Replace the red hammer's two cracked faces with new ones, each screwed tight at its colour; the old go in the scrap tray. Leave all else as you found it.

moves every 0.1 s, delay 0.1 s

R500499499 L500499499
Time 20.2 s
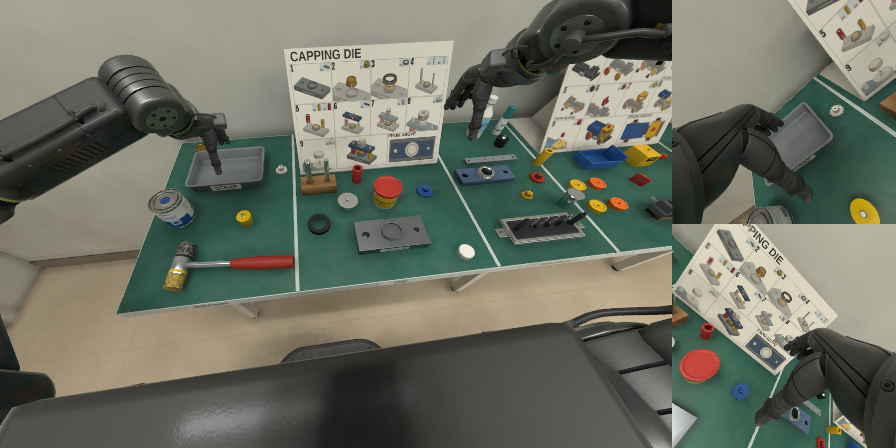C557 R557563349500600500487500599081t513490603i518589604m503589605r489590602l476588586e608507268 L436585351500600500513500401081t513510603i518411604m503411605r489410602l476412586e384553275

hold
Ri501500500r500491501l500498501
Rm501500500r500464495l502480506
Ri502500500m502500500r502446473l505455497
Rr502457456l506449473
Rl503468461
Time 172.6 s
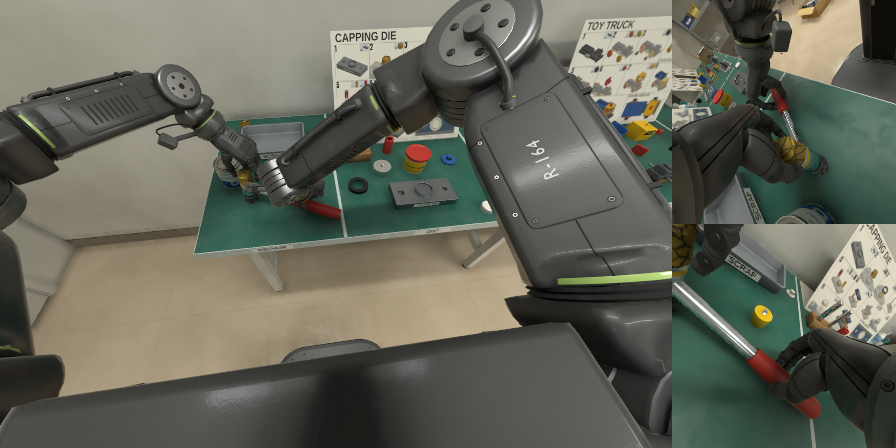C556 R483613342500600500527500596019t513522604i520553605m505553605r491536547l482535543e538525316 L447597349486599506402486516024t513486605i512436606m505464562r492466555l482467550e399541287

Lt499495500i500507500
Lt500501500i500507500
Lt500498499i500503499
Lt501492499i501508498m500500499r500500499l500500499
Lt501486498i502512497m500500497r500500497l500500498
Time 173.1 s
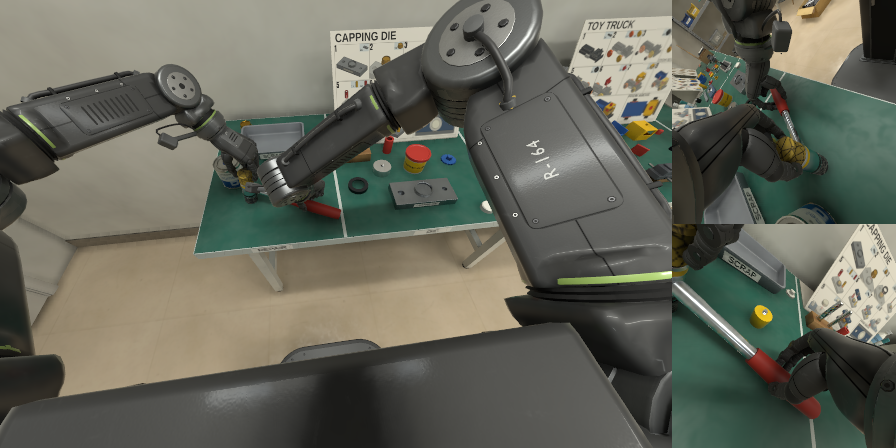C556 R483613342500600500527500596019t513522604i520553605m505553605r491536547l482535543e538525316 L447597349486599506402485516020t513485605i512441606m505464562r492466555l482467550e399541287

L501499500t501484497i502514496l501500498
Li502514496m500500497l501500498
L501499500500495500500i502515496m500500497r500500498l501500498
L501499499502484499500r500500498
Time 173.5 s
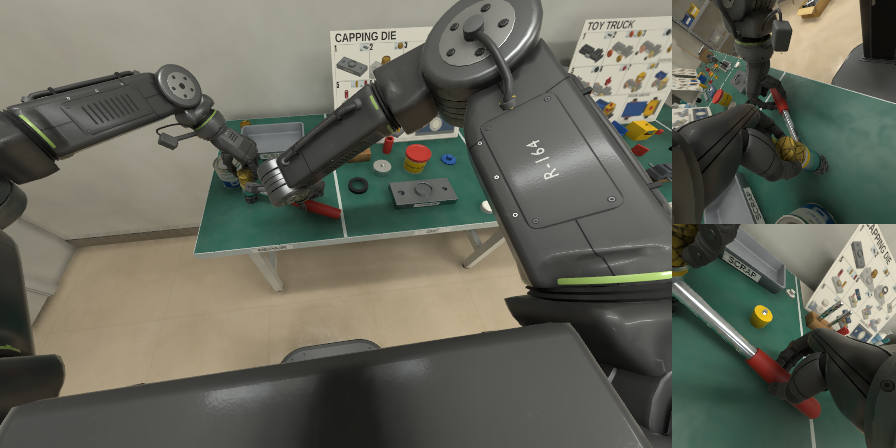C556 R483613342500600500527500596019t513522604i520553605m505553605r491536547l482535543e538525316 L447597349486599506402485516018t513483605i513441605m505464559r492466553l483467548e399541287

L501499499504470499500m500500497r500500498l500500498e485492484
L501499499506457498500
L501499499508449497500m500500497r500500498l500500498
L501499499509445496500e484477477
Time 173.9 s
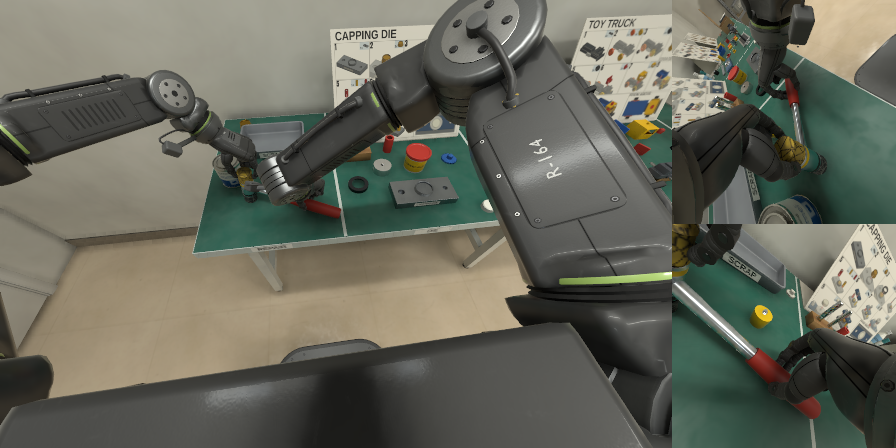C556 R483612342500600500527500596019t513522604i520553605m505554605r491536547l482535543e539524316 L447596349485599505402486483018t512483605i513441605m505463556r492466550l482467546e395538283

L501499499509444495500
L501499499509444495500m500499499r500499498l500499499
L501499498509444495500e499485494
L502499499509444496500
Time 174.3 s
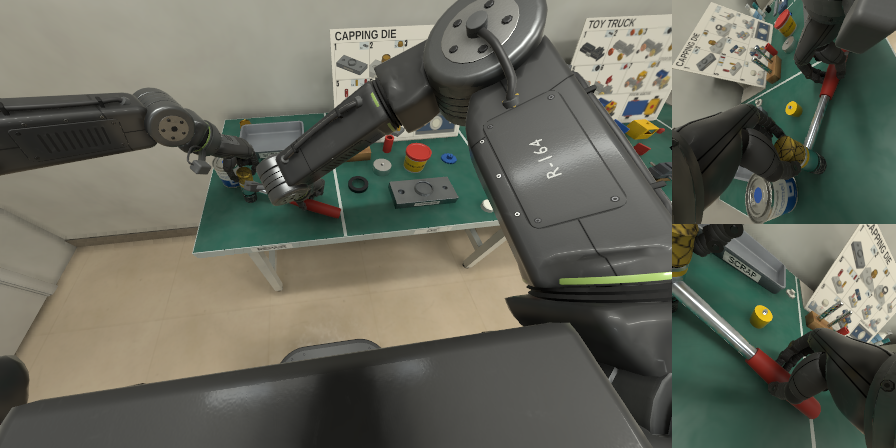C556 R483612342500600500527500596019t513522604i520553605m505553605r491536547l482535543e539524316 L447596350485599505430493429018t512483605i513441605m505463554r492466548l482466544e391530277

L502499500509446496500
L502499501509451496500t504485497m500500499r500499499l500499499
L502499501507463497500
L501499500505477499500
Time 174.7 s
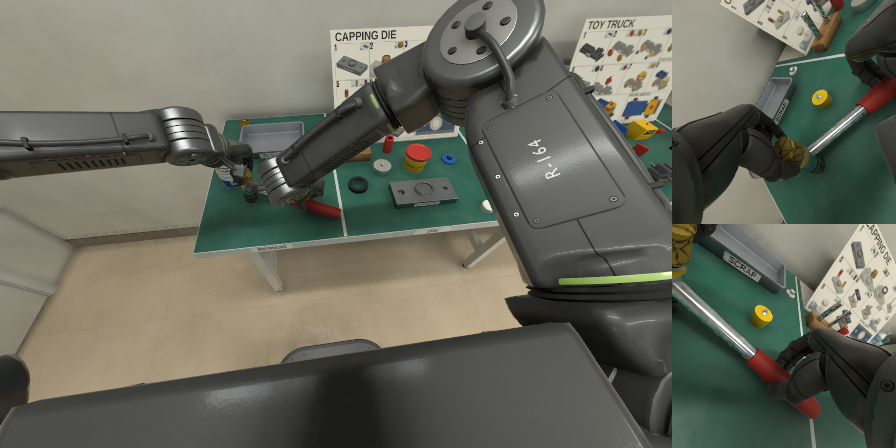C556 R483612342500600500527500596019t513521604i520553605m505553605r491536547l482535543e538525316 L447597350486599505478502402018t511483604i513441605m505463553r492465547l482466543e392530278

hold
hold
R501501499 L502499500500498500500
hold
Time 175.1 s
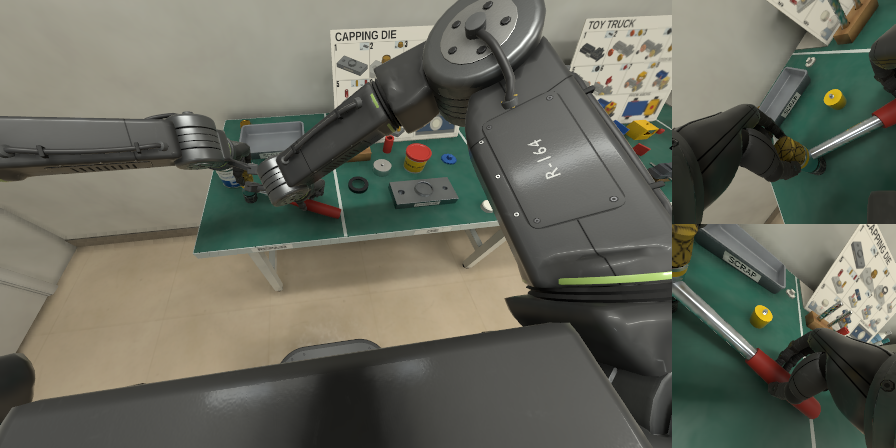C556 R483612342500600500527500596019t513521604i520553605m505553605r491536547l482535543e539525316 L447596350486599507492505400018t512483605i513441605m505463552r492465547l482465543e394530280

R501502499
hold
Lt502492499i501508499
Lt501500500i500501500
Lt500501500i500499500
Lt500502500i500499500
L501500499t500502500i500498500
Lt500502500i500498500
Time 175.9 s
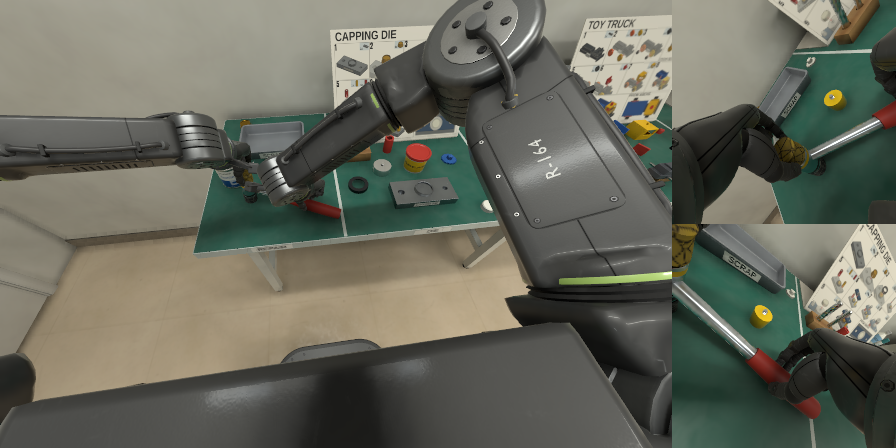C556 R483612342500600500527500596019t513522604i520553605m505553605r491536547l482535543e539525316 L447596350486599506493505400022t511486605i512439606m505463552r492465547l482465543e394530280

Lt501504500i500494500m500501504r500500502l500500501
Lt501502500m500501506r500501503l500502505
Lm500501506r500501506l500501504
Lt501500500m500500505l500501502
L501499499499504500500m500500504l501501502
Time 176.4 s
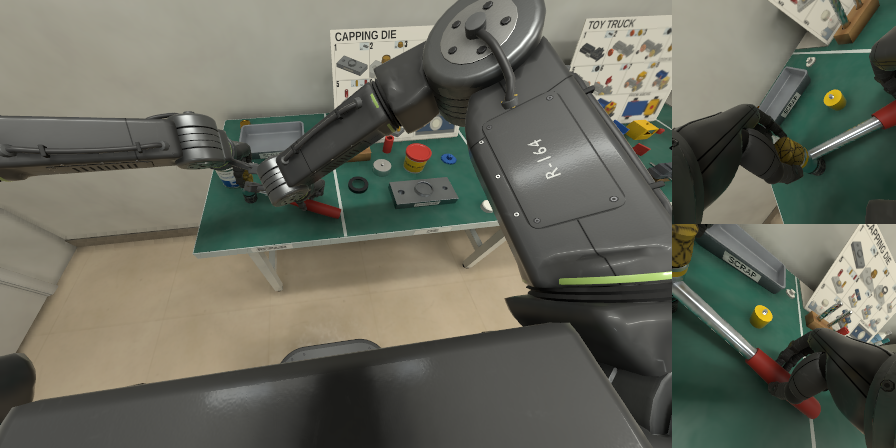C556 R483612342500600500527500596019t513522604i520553605m505553605r491536547l482535543e538525316 L447596350486599506493505400027t512488605i512434606m505464558r492466550l482467547e394530280

L501499499498512501500r500500502l501501502
L500499499497521501500e495497492
L500499500496530502500r500500502l500500501
L500499499494540502500m500500501l500500501
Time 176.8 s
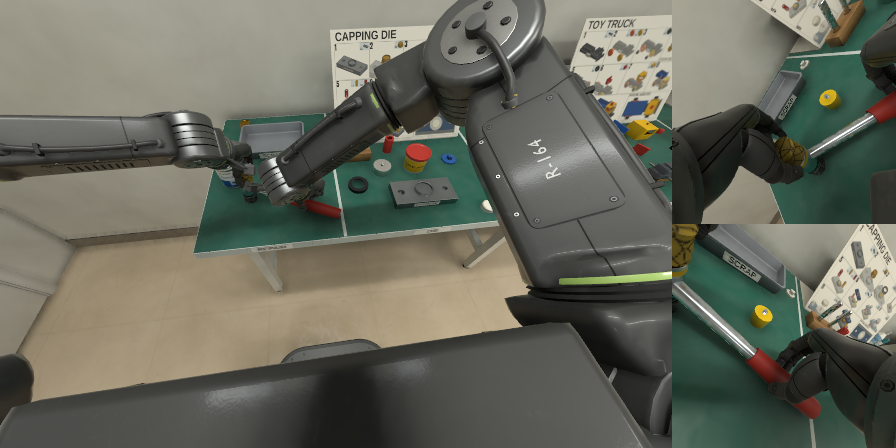C556 R483612342500600500527500596019t513522604i520553605m505553605r491536547l482535543e538525316 L447597350486599506483503402027t513488605i512433606m505464562r492466554l482468549e393530279

L501499499493550503500
L501498500492558503500
L501498501492562503500
L501498502492564502500
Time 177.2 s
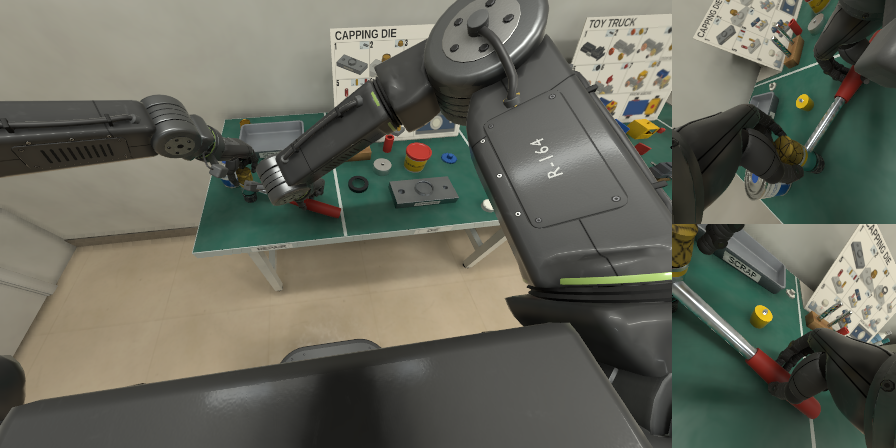C556 R483611342500600500527500596019t513522604i520553605m505553605r491536547l482535543e539524316 L447596349484599504439494421027t513488605i512433606m505464562r492466555l482468550e391529276

L502498501491565501500
L503498500491562501500e521523528
L503498499492556501500
L503499498494543500500
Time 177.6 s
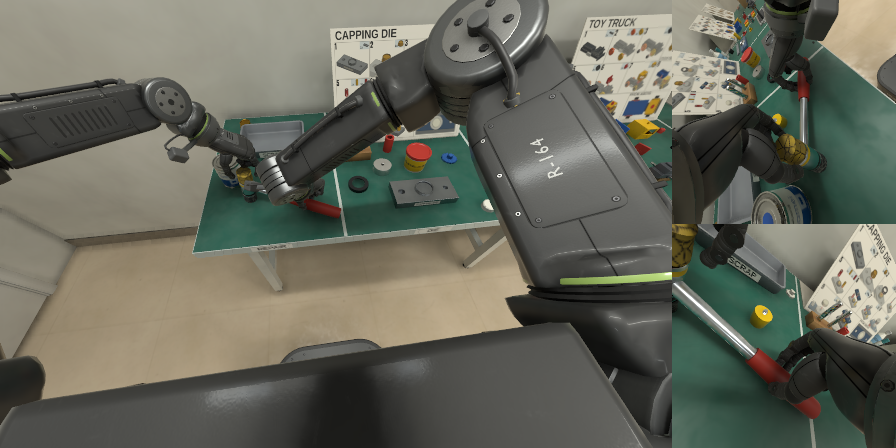C556 R483611342500600500527500596019t513522604i520553605m505553605r491536547l482535543e539524316 L447596350484599505403486478027t513488605i512433606m505464563r492466555l482468550e394537282

L502500498497527500500
hold
hold
Lt500495500i500506500
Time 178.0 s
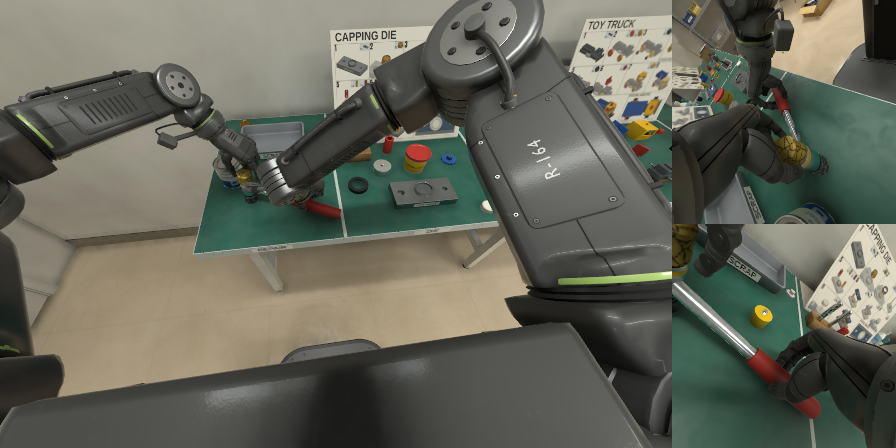C556 R483612342500600500527500596019t513522604i520553605m505553605r491536547l482535543e538525316 L447597349486599506402486516027t513488605i512433606m505464563r492466555l482468550e399541287

hold
Lt500495500i500506500
Lt500500499i500507500
Lt500501500i500507500
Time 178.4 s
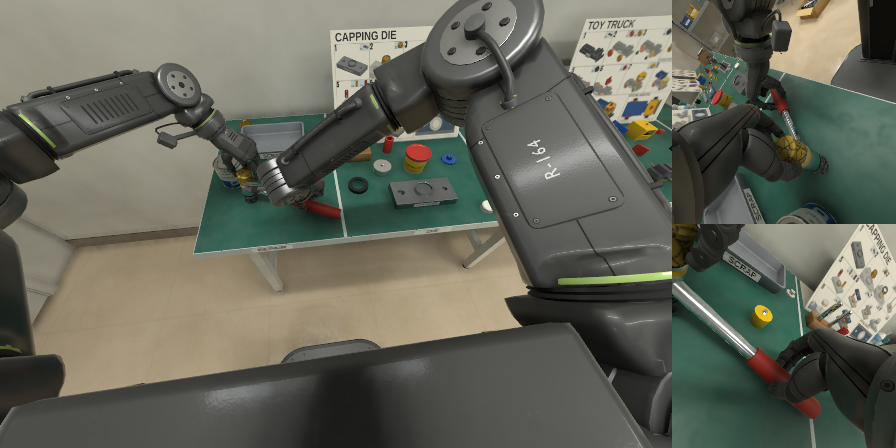C556 R483612342500600500527500596019t513522604i520553605m505553605r491536547l482535543e538525316 L447597349486599506403485517021t513485605i513439606m505464562r492466555l482468550e399541287

Lt500497500i500504499
L501499500t500491499i501507498m500500499r500500499
Lt501487498i502512497m500500497r500500497l500500498
L501499500501494500500t501487497i502514496l501500498
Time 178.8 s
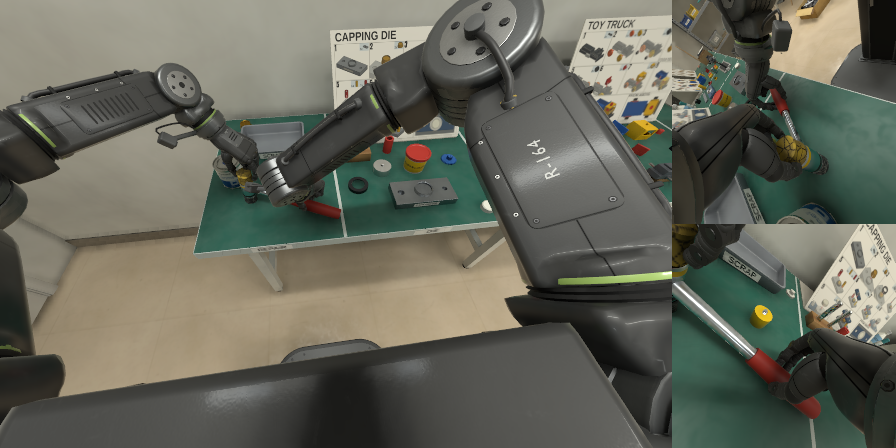C556 R483612342500600500527500596019t513522604i520553605m505553605r491536547l482535543e538525316 L447597349486599506403485517019t512484605i512441606m506464562r492466555l482468550e399541287

L501499499502483499500t501486497i502515496m500500497e492495491
L501499499504469498500m500500497r500500498l501500498
L500499499506457498500r500500498
L500499499507449497500t502485497i502515496m500500497r500500498l500500498e479482476
